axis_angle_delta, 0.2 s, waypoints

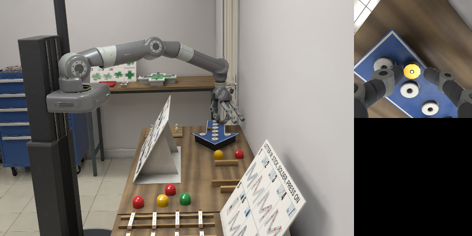R 670 453 72, 2 -2 -100, 79 -62 3, 28, tips 0 -26 175, 30 125 157, 0 26 178, -30 124 157. Base. Camera 873 -1678 700, -20 94 -28, 98 20 -3

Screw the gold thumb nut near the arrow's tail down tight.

position: -0.1 0.1 -0.2; rotation: -0.04 0.23 -0.97 0.4; gripper: 2.5; thumb: 0.0 0.2 0.1; index: 0.0 0.0 0.1; middle: 0.0 -0.5 0.0; ring: 0.0 0.0 0.0
base: 0.0 0.0 0.0
